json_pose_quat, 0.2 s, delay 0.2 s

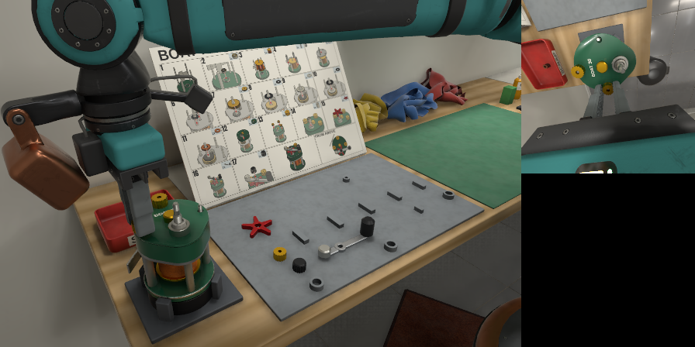R 827 348 139, 0 0 -100, -79 61 0, 19. Camera 579 667 409, 26 -83 -49, -96 -29 -2
{"arm": {"position": [0.827, 0.348, 0.139], "rotation": [0.001, 0.442, -0.897, 0.000], "gripper": 0.019}}

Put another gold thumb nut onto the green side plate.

{"arm": {"position": [0.827, 0.349, 0.137], "rotation": [0.002, -0.045, -0.999, 0.000], "gripper": 0.014}}
